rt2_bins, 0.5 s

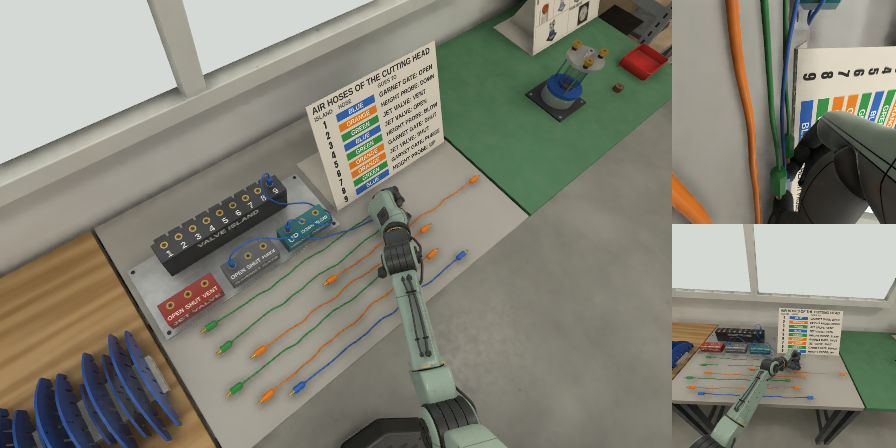R 738 -317 6, 20 -80 -57, 98 18 9, 2, tips 21 40 129, 24 70 131, 8 52 89, -13 48 80. Base. Camera 384 187 948, 36 -30 -88, -52 -85 7

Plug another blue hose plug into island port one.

0 128 128 128 128 128 128 255 129 131 126 128 126 126 128 128 124 128 128 124 128 128 128
